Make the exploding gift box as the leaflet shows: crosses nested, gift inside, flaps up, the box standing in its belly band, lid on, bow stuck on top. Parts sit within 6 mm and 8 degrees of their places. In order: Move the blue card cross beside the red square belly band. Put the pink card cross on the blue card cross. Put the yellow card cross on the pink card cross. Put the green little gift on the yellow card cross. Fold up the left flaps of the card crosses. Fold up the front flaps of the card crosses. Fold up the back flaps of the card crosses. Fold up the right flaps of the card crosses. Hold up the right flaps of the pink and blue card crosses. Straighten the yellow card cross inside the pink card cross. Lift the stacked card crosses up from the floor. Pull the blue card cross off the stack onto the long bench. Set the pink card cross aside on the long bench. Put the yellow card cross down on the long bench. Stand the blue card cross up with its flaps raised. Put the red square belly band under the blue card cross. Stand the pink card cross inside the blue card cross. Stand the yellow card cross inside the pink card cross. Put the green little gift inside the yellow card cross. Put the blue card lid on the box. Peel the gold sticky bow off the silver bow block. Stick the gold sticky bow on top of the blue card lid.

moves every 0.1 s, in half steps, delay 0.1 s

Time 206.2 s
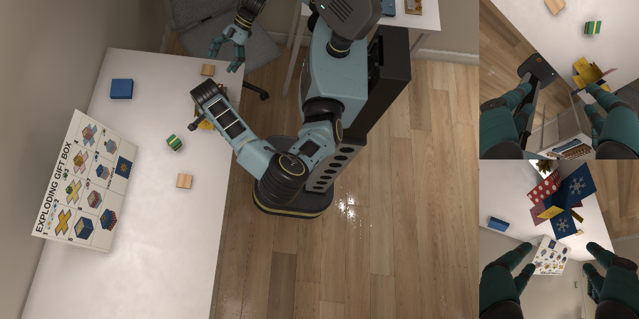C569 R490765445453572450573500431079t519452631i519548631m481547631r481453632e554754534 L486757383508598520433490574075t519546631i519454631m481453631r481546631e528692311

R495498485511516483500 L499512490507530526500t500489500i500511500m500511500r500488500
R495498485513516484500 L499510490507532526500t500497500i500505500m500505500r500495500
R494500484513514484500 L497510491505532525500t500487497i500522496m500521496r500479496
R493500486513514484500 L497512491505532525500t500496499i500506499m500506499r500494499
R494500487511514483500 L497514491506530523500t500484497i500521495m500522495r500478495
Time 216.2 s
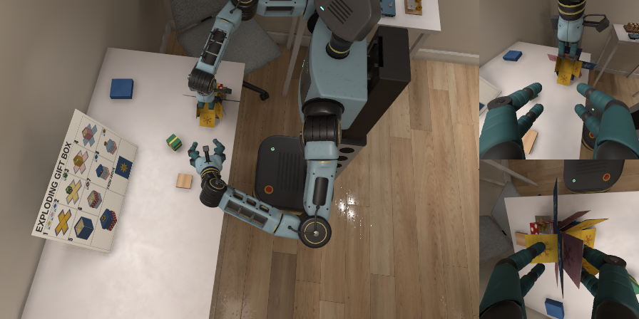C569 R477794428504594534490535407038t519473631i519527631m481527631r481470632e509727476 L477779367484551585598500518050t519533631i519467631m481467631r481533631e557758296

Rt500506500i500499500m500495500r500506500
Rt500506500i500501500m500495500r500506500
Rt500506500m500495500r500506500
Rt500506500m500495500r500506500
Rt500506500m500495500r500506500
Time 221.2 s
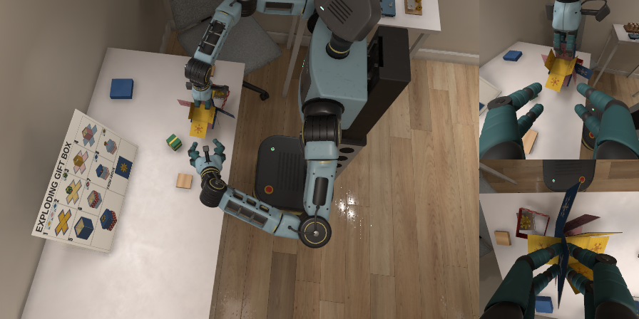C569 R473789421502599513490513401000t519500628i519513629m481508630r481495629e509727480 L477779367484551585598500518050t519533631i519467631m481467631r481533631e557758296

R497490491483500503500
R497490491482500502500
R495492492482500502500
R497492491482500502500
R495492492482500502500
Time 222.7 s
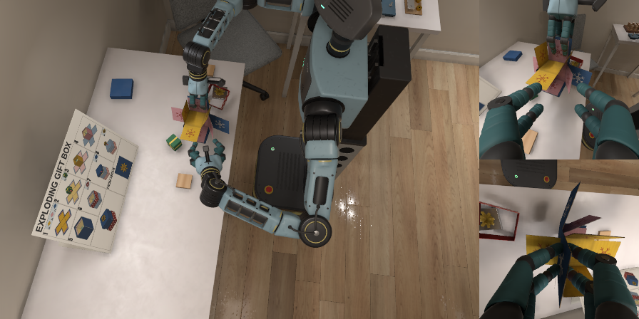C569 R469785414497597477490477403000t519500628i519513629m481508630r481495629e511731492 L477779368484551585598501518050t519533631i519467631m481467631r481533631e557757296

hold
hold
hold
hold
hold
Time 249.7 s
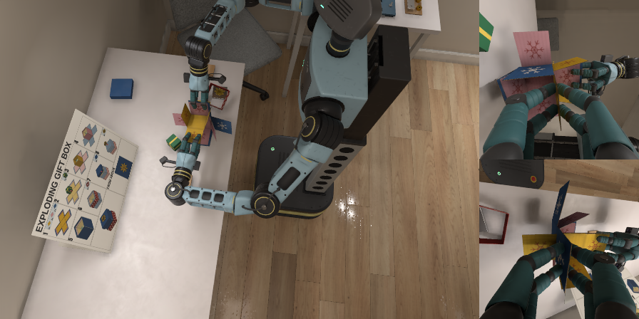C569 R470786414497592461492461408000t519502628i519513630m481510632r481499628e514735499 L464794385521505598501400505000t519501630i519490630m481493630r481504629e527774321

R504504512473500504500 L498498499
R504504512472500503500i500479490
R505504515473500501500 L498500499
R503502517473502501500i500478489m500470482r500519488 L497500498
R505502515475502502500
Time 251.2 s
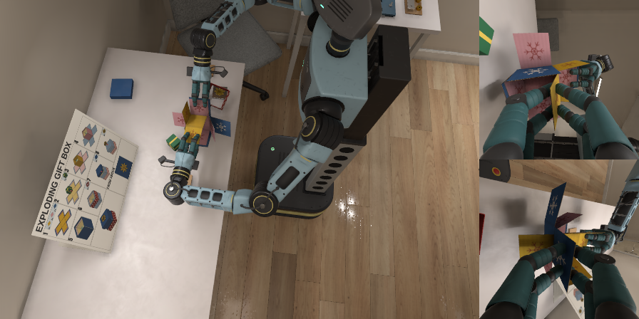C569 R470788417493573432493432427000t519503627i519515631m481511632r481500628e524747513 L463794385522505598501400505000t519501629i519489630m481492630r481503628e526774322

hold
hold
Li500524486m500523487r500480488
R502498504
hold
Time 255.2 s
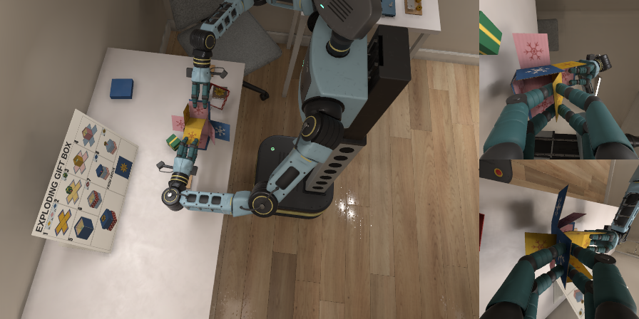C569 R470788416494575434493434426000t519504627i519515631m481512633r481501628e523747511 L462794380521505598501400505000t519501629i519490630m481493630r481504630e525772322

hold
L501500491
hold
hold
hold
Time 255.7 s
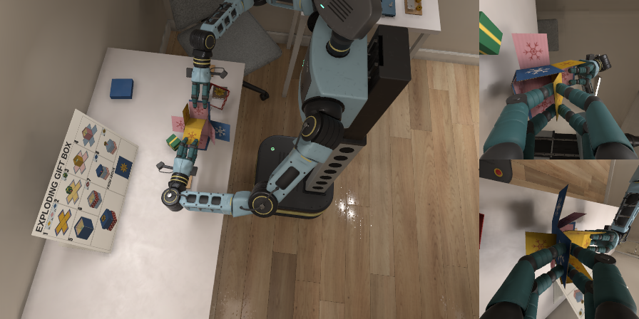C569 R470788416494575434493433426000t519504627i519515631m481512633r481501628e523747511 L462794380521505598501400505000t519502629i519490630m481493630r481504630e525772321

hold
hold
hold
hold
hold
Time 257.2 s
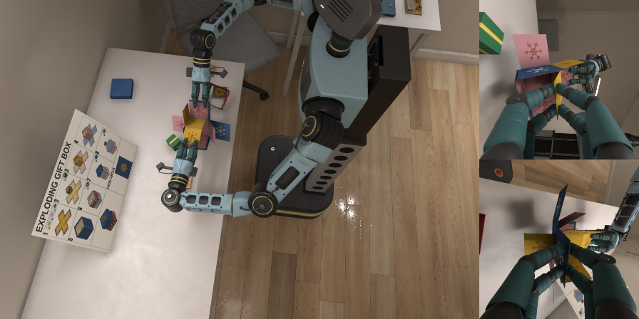C569 R470788417494575434493434426000t519504627i519515631m481512633r481501628e523747512 L462794379521505598501400505000t519501629i519490630m481493630r481504629e525772321

hold
hold
L503498502t500488493i500520489m500520488r500481489
L502498501t500495498i500509496m500509496r500492496
Lt500501500i500499500m500499500r500501500
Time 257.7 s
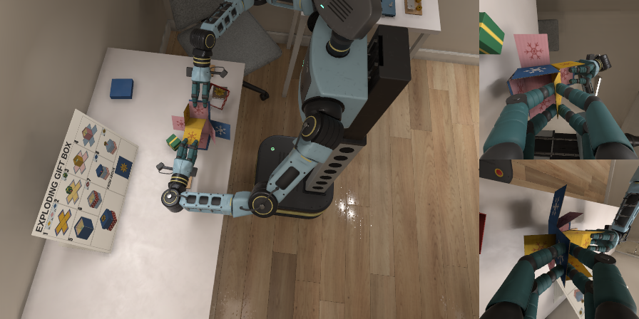C569 R470788417494575434493434426000t519503627i519515631m481512633r481501628e523747512 L462794379521505598501400505000t519501629i519490630m481493630r481504629e525772321

Lt500503500i500497500m500497500r500503500
Lt500505500i500496500m500496500r500504500
Lt500511500i500493500m500493499r500508500
Lt500510501m500495500r500507501
Li500499501
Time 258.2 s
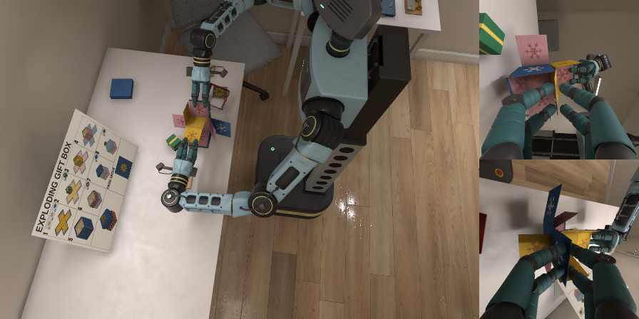C569 R470788417494575434493434425000t519504627i519515631m481512633r481501627e523747512 L461794379521505598501400505010t519510630i519484630m481487630r481511630e525772321

Lt500503501i500502501r500503501
hold
Li500502500r500502500
Lr500501500
hold
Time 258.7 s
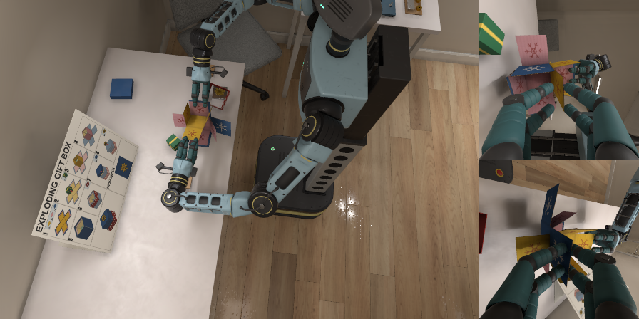C569 R470788417494575434493434425000t519504627i519515631m481512633r481501627e523747512 L461794379521505598501400505014t519515631i519484631m481485631r481516631e525772321

hold
hold
hold
L503498509r500499500
L505498515
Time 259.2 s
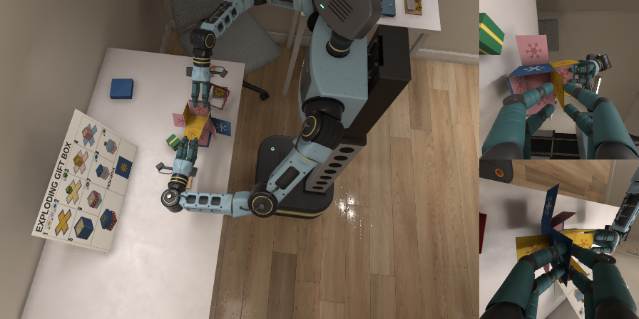C569 R470788417494575434493434425000t519504627i519515631m481512633r481501627e523747512 L461794379521505598501400505014t519515631i519485631m481485631r481516631e525772321

L506498523
L509498527r500499500
Rt499510494r500516490 L510496533
L510496533
L508496532
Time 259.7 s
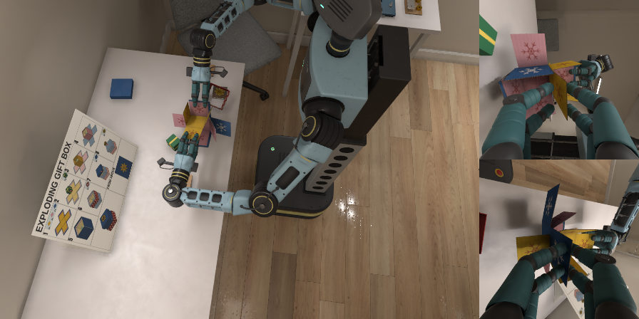C569 R470788417494575434493434425000t519504627i519515631m481511633r481501627e523747512 L462794384521505598501400505014t519515631i519485631m481485631r481515631e525773322

L506498528
L505498522
L503498517
L503498509
hold
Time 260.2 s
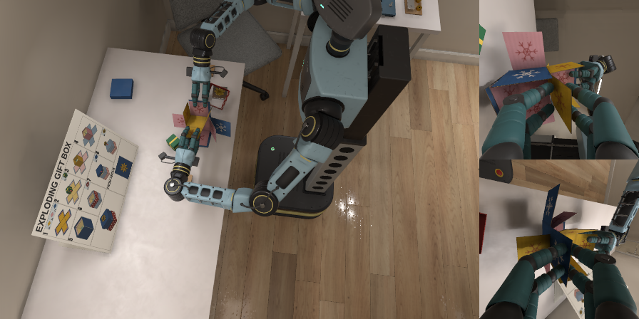C569 R470788417494575434493434425000t519504627i519515631m481511633r481501627e523747512 L463794389521505598501400505014t519515631i519485631m481485631r481515631e526774323

hold
hold
hold
hold
Lt500496500i500505500m500504500r500495500
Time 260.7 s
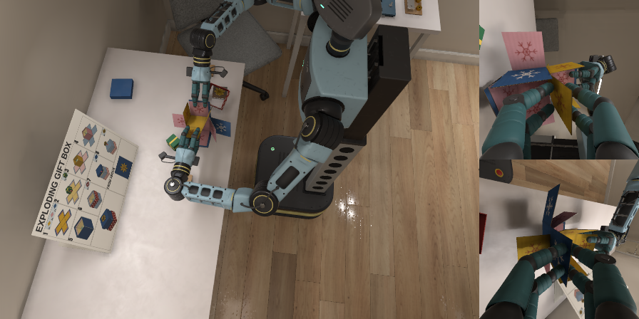C569 R470788417494575434493434425000t519504627i519515631m481511633r481502627e523747512 L463794389521505598501400505014t519515631i519485631m481485631r481515631e526774323

hold
Lt500496500i500505500m500504500r500495500
Lt500496500i500505500m500504500r500495500
Lt500496500i500505500m500504500r500495500
Lt500496500i500501500m500504500r500497500
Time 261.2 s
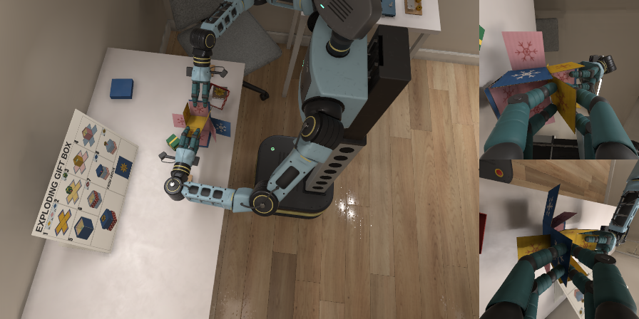C569 R470788417494575434493434426000t519504627i519515631m481512633r481502627e523747512 L463794389521505598501400505003t519509631i519490631m481490631r481510631e526774323

Lt500496500i500500499m500504500r500500499
Lm500504500
Lt500492496i500517492m500513494r500484492
Lt500482488i500533480m500528481r500468480
Lt500474480i500542466m500538467r500458466
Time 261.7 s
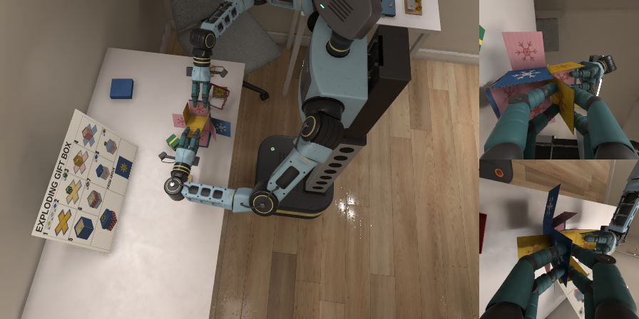C569 R470788417494575434493434426000t519504627i519515631m481512633r481502627e523747512 L463794389521505598501400505000t519505630i519492631m481494631r481507630e526774323

Li500540467r500460467
Lt500475482i500539468m500536469
Li500539469
hold
hold
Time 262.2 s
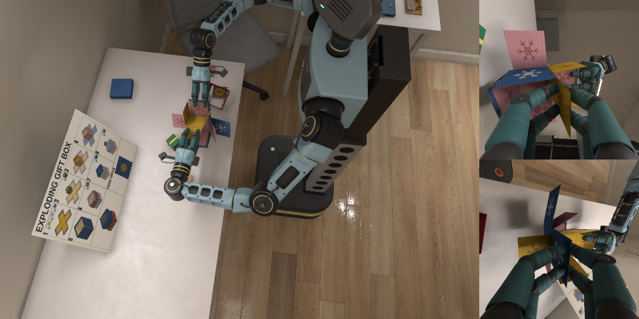C569 R470787417493575434493434426000t519504627i519515631m481512633r481502627e523747512 L463794389521506598501400506000t519504629i519493630m481496629r481506630e526774323

hold
hold
hold
hold
hold
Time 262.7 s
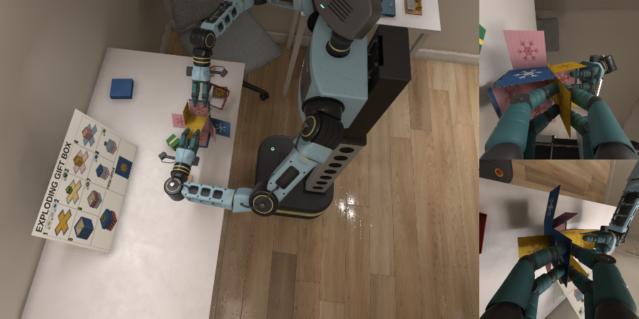C569 R470787417493575434493434426000t519504627i519515631m481512633r481502627e523747512 L463794389521506598501400506000t519504629i519493630m481496629r481506630e526774323

hold
hold
Rt501510494i499476487m499469481r499515491
hold
hold
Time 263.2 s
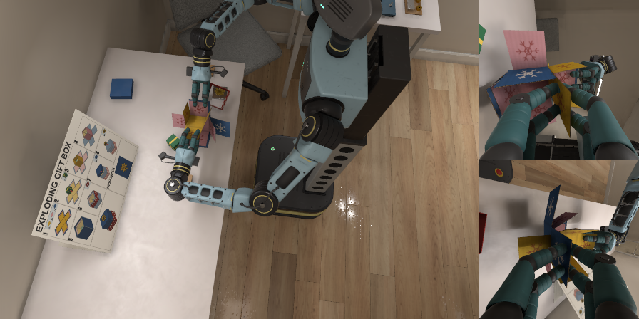C569 R470787417494575434493434426000t519504627i519515631m481512633r481502627e523747512 L463794389521506598501400506000t519504629i519493630m481496629r481506630e526774323

hold
R503498499t500506497i500486494m499482491r500508495
Rt500501500i500499500m500498500r500501500
R502496497t500498500i500502500m500502500r500498500
Rt500496500i500503499m500503499r500496500
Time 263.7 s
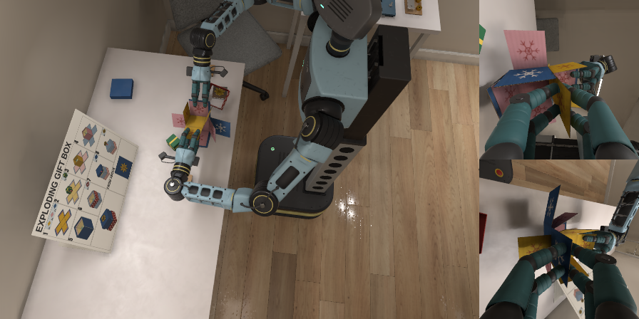C569 R470787417494575434493434426000t519504627i519517631m481513634r481501627e523747512 L463794389521506597501400506000t519504629i519494630m481496629r481506630e526774323

Rt500487501i500507499m500506498r500489501
Rt500483503i500508500m500504498r500485503 Lt499475483i500538470m500536469
R502498501i500506500m500502498r500488503
Rt499493502i500500501m500499498r500493503
Ri500495500m500497498
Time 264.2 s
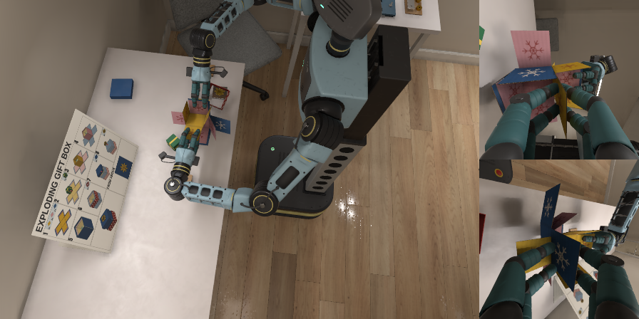C569 R470787417494575434493434425022t519486630i519525631m481519631r481487629e523746512 L463794389521506598501400505000t518504629i519494630m481495629r481506630e526774323

Ri500492500r500498501
Rt500499501i500492500m500496499
hold
R502500501i500495500m500496500
R500504500
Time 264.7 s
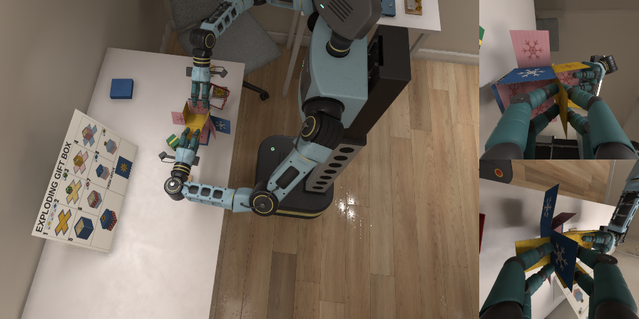C569 R470787416494575434493434425018t518484631i519518632m481517630r481485631e523746512 L463794389521506598501400505000t518504629i519494630m481495630r481506630e526774323

R499508497i500496499m500497500
R499512497i500496499 L503498499500500500500
R498514496i500496499
R498514496
R498512496
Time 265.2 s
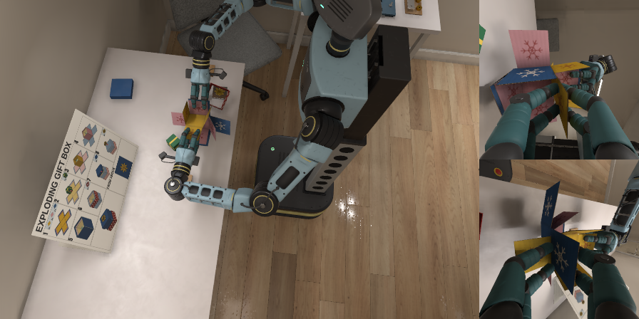C569 R469789416494575434493434426015t518484631i519516631m481515631r481485631e522747511 L463794389521506598501400506000t518504629i519494630m481495630r481506630e526774323

R499512497i500497499
R499512497m500501500
R501514496 Lt500475483i500537471m500536468r500461468
R499514494i500498499
R499512494
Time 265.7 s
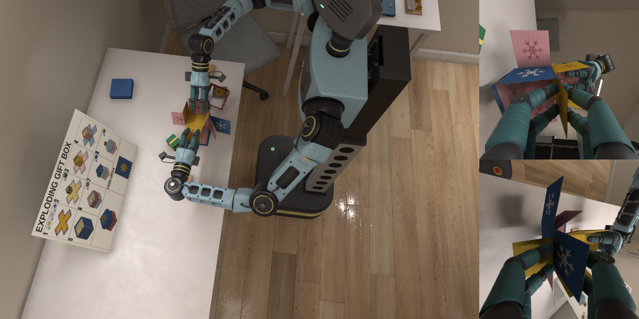C569 R468792415494575434493434425014t518484631i519515631m481515631r481485631e522749509 L463794389521506598501400506000t519504629i519494630m481495629r481506630e526774323

R498512496
R498512496
R498512496
R499512497i500500499
R499510497i500501500
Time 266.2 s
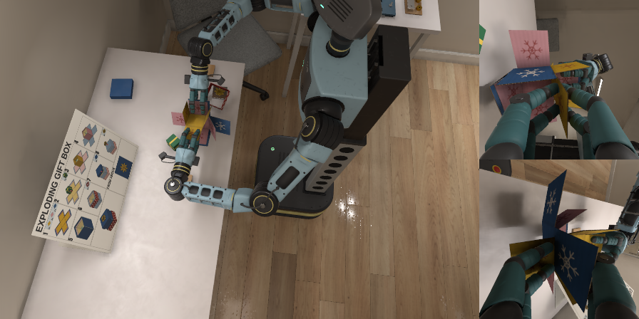C569 R468795413494575434493434425013t518484631i519514630m481515631r481485631e522750508 L463794389521506598501400506000t519504629i519494630m481495629r481506630e526774323

hold
hold
Ri500501501
hold
hold
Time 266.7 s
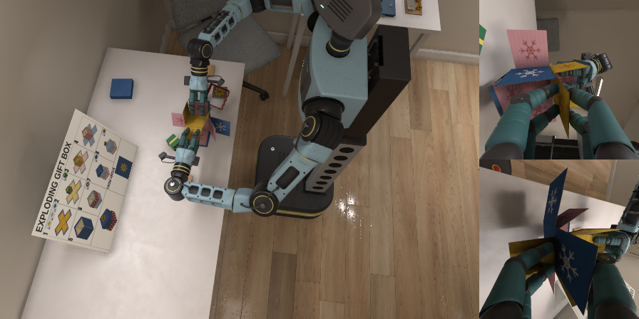C569 R467796413494575434493434425013t519485631i519515631m481515631r481485631e521751507 L463794389521506598501400506000t519504629i519494630m481495629r481506630e526774323

Rt500498500
hold
Rt500504500i500495500m500496500r500504500
hold
Ri500499500m500496500r500504500
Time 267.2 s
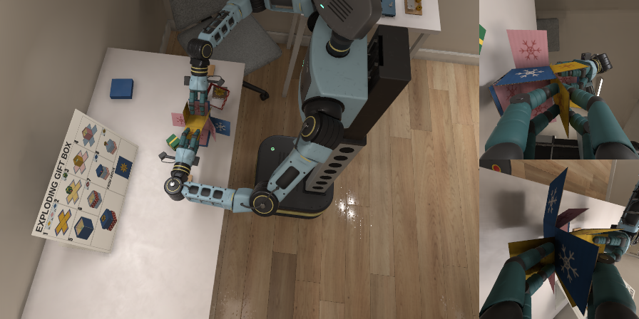C569 R467796413494575434493434425011t519487631i519514631m481514631r481486631e521751507 L463794389521506598501400506000t519504629i519494630m481496629r481506630e526774323

Rt500504500i500502500m500496500r500504500 Li500537472m500537467
Rt500504500m500496500r500504500
Rt500504500m500496500r500504500
Rt500504500m500501500r500505500
Rt500507497i500486495m500489495r500512495
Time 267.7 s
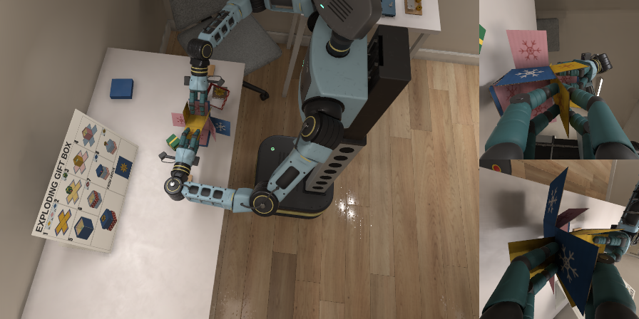C569 R467796413494575434493434425006t519492631i519515631m481509631r481491631e521750507 L463794389521506598501400506000t519504629i519494630m481496629r481506630e526774323

Rt500515491i500472486m500475486r500525485
Rt500522485i500464476m500465474r500534474
Ri500469479m500467475
Rm500467476
Rt500519488
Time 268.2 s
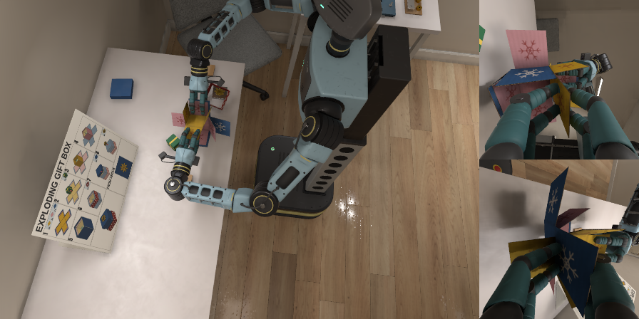C569 R467796413494575435493434425000t519496629i519509630m481507630r481494630e521750507 L463793389521506598501400506000t519505629i519494630m481496629r481506630e526774322

hold
hold
hold
hold
R504496501
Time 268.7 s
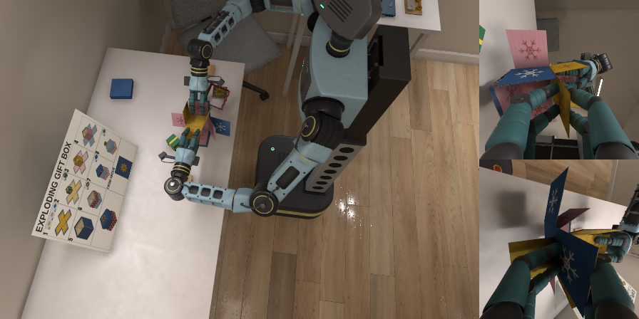C569 R467796413494576435493435425000t519496629i519509630m481507630r481494630e521750507 L463793389521506598501400506000t519505629i519494630m481496629r481506630e526774322

hold
hold
hold
hold
Lt500475482i500536473r500461467
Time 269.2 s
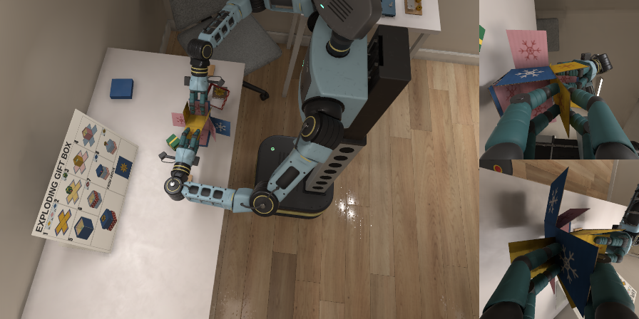C569 R467796413494576435493435425000t519496629i519509630m481507630r481494630e521750507 L463793389521506598501400506000t519505629i519494630m481496629r481506630e526774322

hold
hold
hold
hold
Ri500470480m500467475
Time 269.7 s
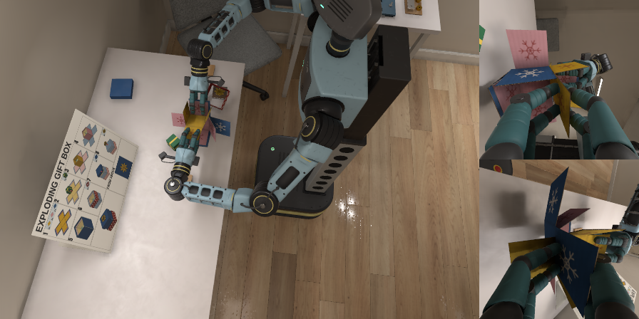C569 R467796413494576435493435425000t519496629i519509630m481507630r481494630e521750507 L463793389521506598501400506000t519505629i519494630m481496629r481506630e526774322

hold
hold
hold
L501498496
L500498488
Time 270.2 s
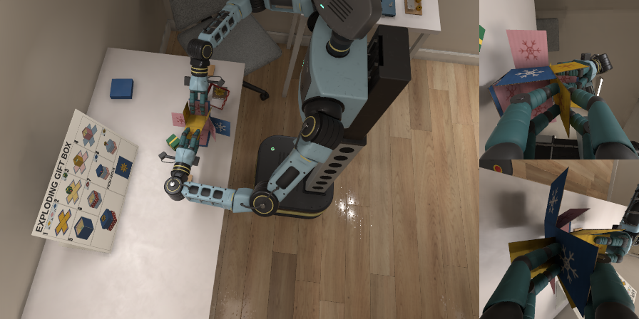C569 R467796413494576435493435425000t519496629i519509630m481507630r481495630e521750507 L463793389521506598501400506000t519505629i519494630m481496629r481506630e526774322

L498496482
L497496479
L496496473
Rt500517489i500469479 L494498470
Rt500518488i500468477m500467476r500531477 L493496467i500538468m500535470
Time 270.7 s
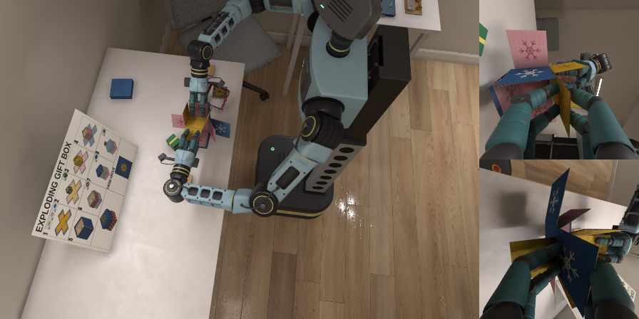C569 R467796411494575435493434425000t519498628i519509630m481507630r481495629e521750506 L463793387522506597501400506000t519505630i519494630m481496629r481506631e526774322

L494496462
L493496460
L492496457
Rt500514491i500465476m500465474r500528478 L492496454
L490496450
